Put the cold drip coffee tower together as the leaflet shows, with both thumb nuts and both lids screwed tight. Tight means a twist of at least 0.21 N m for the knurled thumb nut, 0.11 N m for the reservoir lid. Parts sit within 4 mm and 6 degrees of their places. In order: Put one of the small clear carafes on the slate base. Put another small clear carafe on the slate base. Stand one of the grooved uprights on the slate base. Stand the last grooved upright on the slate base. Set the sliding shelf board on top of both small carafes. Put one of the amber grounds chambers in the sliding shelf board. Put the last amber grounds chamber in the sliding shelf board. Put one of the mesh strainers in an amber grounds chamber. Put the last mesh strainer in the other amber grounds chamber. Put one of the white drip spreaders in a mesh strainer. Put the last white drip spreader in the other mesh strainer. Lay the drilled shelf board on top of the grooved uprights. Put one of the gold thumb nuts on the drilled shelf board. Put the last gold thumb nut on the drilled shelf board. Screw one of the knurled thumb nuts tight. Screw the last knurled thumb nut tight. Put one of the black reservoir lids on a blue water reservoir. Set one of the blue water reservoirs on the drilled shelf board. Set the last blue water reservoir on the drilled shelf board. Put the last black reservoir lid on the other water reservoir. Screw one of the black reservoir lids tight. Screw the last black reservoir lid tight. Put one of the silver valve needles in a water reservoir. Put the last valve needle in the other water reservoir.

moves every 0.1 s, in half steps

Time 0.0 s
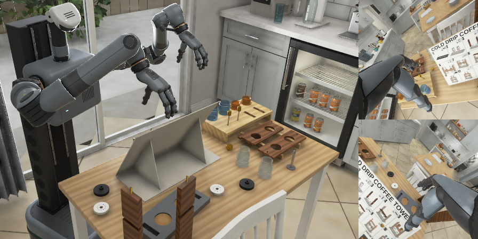C531 R487647519500600501584500446096t517487622i529606624m506607625r482607621e396635490 L516647619500600500416500554096t517513622i529394623m506393625r482393621e475664691

hold
B500500504
B500500516
B500500533
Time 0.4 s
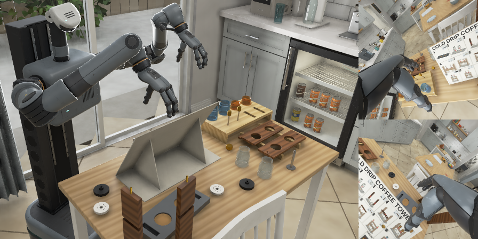C531 R489647522500600501586500449096t517487622i529606624m506607625r482607621e397635490 L515647623500600500414499551096t517513622i529394623m506393625r482393621e474664693

R501500504 L499500504 B500500549
R503498508 B500500560
L499500504 B500500568
B500500572
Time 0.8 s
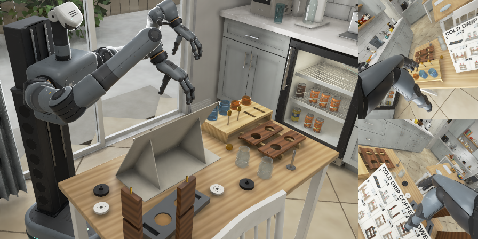C531 R503647545500600501594500465096t517487622i529606624m506607625r482607621e417635496 L510647650499600500406499535096t517513622i529394623m506393625r482393621e458664709

R500500500 B500500571
B500500566
L500500500 B500500558
B500500547
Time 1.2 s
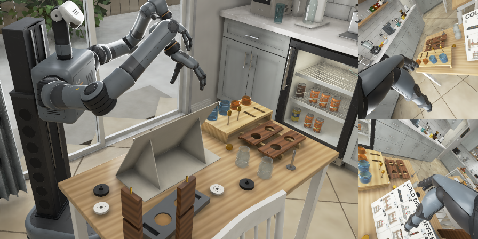C531 R513647572500600500599500484096t517487622i529606624m506607625r482607621e439635508 L500647675500600500401500516096t517513622i529394623m506393625r482393621e437664724

R499500496 B500500532
B500500517
R498500494 L502498495 B504500504
B515500498
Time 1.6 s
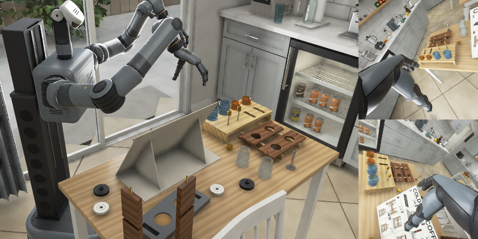C531 R515646578500600500599500488096t517487622i529606624m506607625r482607621e446635512 L498646681500600500401500512096t517513622i529394623m506393625r482393621e430664728

L503502497 B529500498
R510506499 B542500499
B551500500
B558500500
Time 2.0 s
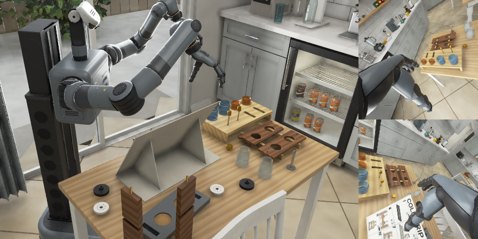C531 R534647575500600500599500488096t517487622i529606624m506607625r482607621e461635510 L517647678500600500401500512096t517513622i529394623m506393625r482393621e447664725

B561500500
B559500499
B554500499
B546500499
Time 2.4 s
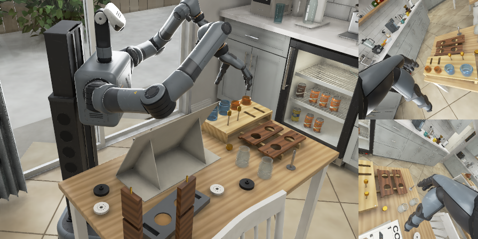C531 R559647571499600501599501488096t517487622i529606623m506607625r482607621e486635506 L543647675499600500401499512096t517513622i529394623m506393625r482393621e472664722

B534500500
B521500500
B508500499
B500500491
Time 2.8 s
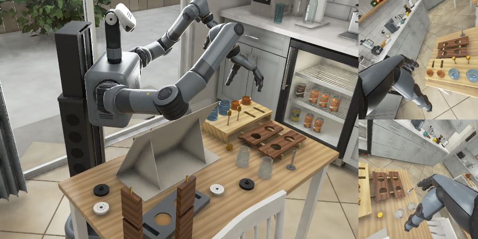C531 R567647570499600500599501487096t517487622i529606623m506607625r482607621e496635505 L550647673499600500401499513096t517513622i529394623m506393625r482393621e482664721

B498500480
R499498496 L499498498 B499500466
L504500494 B500500454
R502502495 B500500444
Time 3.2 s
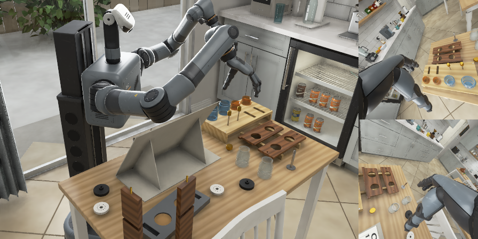C531 R562647555500600500597500477096t517487622i529606623m506607625r482607621e487635499 L557647659499600500403500523096t517513622i529394623m506393625r482393621e492664715

R499500496 B500500436
L497498499 B500500430
B500500425
B500500422
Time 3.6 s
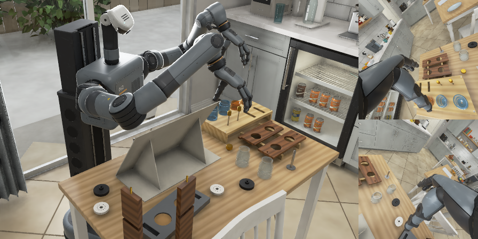C531 R548647527500600500590500457096t517487622i529606623m506607625r482607621e465635488 L565647630500600500410500543096t517513622i529394623m506393625r482393621e513664699

L499500498 B500500421
R497500499 B500500423
B500500425
B500500430
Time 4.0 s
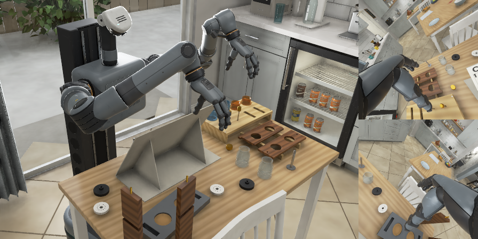C531 R527647500500600501578500438096t517487622i529606623m506607625r482607621e437635482 L568647597500600500422499563096t517513622i529394623m506393625r482393621e533664676

B500500437
R501500502 L501500502 B500500446
B500500456
B500500467
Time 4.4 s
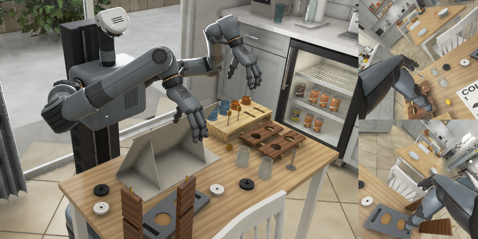C531 R510647485500600501568500426096t517487622i529606623m506607625r482607621e416635481 L565647575500600500433499574096t517513622i529394623m506393625r482393621e544664657

R503498503 L501500504 B500500479
B500500491
R503500503 L501500504
hold
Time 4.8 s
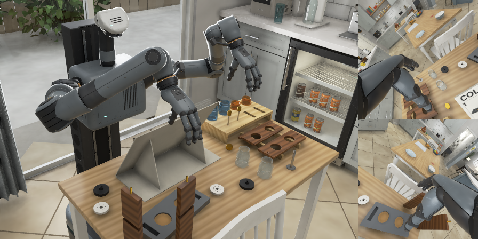C531 R508647484500600501566500424096t517487622i529606623m506607625r482607621e412635482 L564647571500600500435500576096t517513622i529394623m506393625r482393621e546664652

hold
hold
hold
hold
R500496500
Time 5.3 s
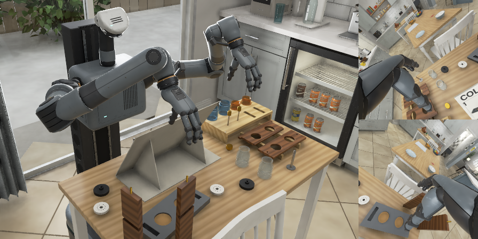C531 R508647484500600501566500425096t517487622i529606623m506607625r482607621e412635482 L564647572500600500434500576096t517513622i529394623m506393625r482393621e546664652

R500492500e500492500 Le499500503
R500486500e500486500 L500500500e497498503
R500484500e500482500 Le497498503
R498480501e500480500 L500502500e496498506
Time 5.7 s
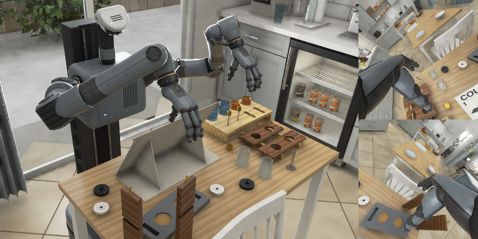C531 R508644484500600501566500425096t517487622i529606623m506607625r482607621e412632482 L564647572500600500434499576096t517513622i529394623m506393625r482393621e545664653

R500476500e500476500 Le494496506
R500472500e500472500 Le494494506
R500470500e500468500 Le492494507
R498464501e500464500 Le490492508
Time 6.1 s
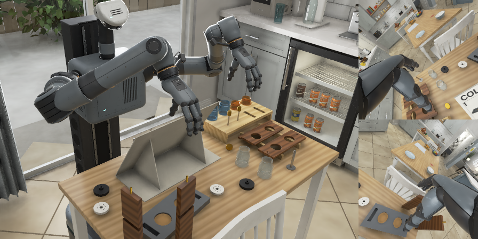C531 R508638484500600501566500425096t517487622i529606623m506607625r482607621e412626482 L564647572500600500435500576096t517513622i529394623m506393625r482393621e544662654

R498462501e500462500 Le489490510
R500462500e500460500 L498502501e487490511
R500458500e500458500 Le487488511
R500456500e500458500 Le487486511
